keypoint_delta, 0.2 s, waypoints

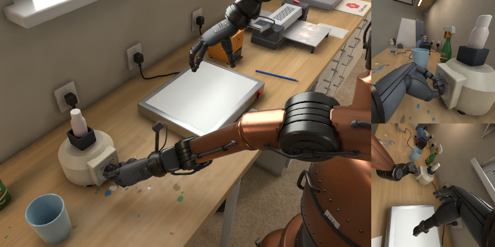R 70 426 669, 0 100 0, -99 0 -14, 81, tips 13 -10 103, 18 89 104, 3 89 105, -11 90 102. L -190 633 503, -73 53 44, 60 17 78, 14, tips 13 -21 105, 12 -57 105, 6 -38 53, -8 -36 47. Camera 682, 0 68 73, 100 0 0

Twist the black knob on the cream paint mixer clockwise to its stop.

R500500500 L507501513479501464497497487t501478493i504521492m500500500r500500500
